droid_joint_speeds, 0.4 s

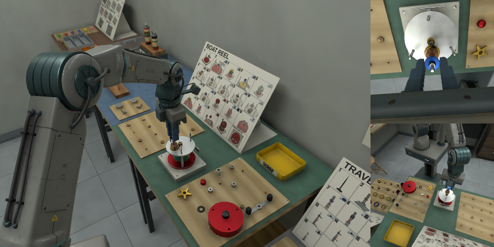R joints -58 37 -13 83 9 61 31, 432 442 140, -1 -1 -100, 21 -98 0, 23. Torso joints 481. Camera 266 -257 731, 23 76 -61, 94 -33 -5

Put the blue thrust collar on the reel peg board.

[-0.05, -0.06, -0.08, -0.07, 0.03, 0.14, -0.02, 0.88, -0.001]
